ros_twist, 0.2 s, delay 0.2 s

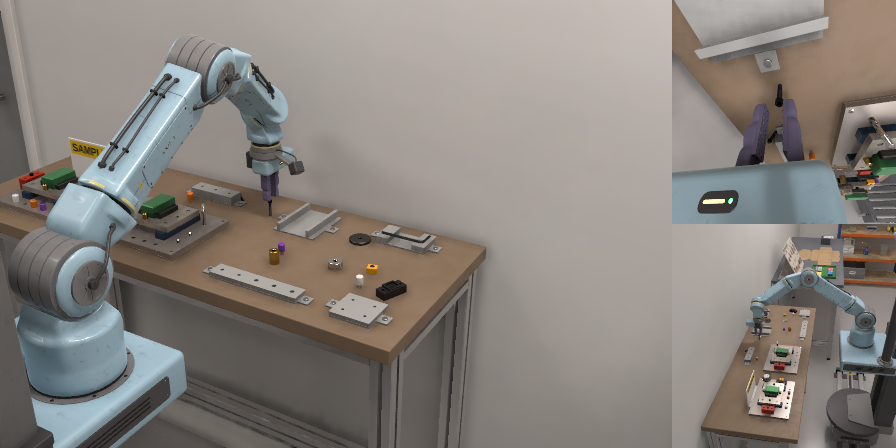R 679 68 56, 0 0 -100, -100 0 0, 18. Base. Camera -611 -850 743, 78 45 -43, 50 -87 0

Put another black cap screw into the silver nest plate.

twist: {linear: {x: 0.000, y: -0.001, z: -0.024}, angular: {x: 0.00, y: 0.00, z: 0.00}}
gripper: {position: 0.018}
cmd_vel: {linear: {x: 0.000, y: 0.000}, angular: {z: 0.00}}
